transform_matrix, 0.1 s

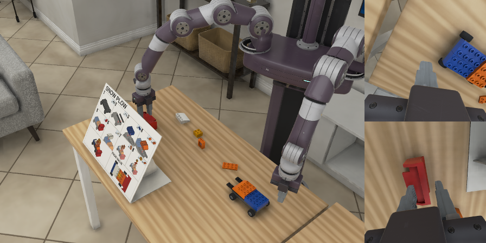R 328 -578 77, 0 1 -100, 92 -40 -1, 36. L 505 124 92, 1 0 -100, 0 -100 0, 0. Base. Camera 1451 225 1159, -68 -37 -63, -49 87 1
right matrix: 0.400 0.917 -0.004 0.328 0.917 -0.400 0.009 -0.578 0.007 -0.007 -1.000 0.077; gripper: 0.036
left matrix: 1.000 -0.002 0.006 0.505 -0.002 -1.000 0.000 0.124 0.006 0.000 -1.000 0.092; gripper: 0.000
base: 0.000 0.000 0.000

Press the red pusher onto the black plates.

right matrix: 0.400 0.917 -0.004 0.328 0.917 -0.400 0.006 -0.578 0.004 -0.006 -1.000 0.077
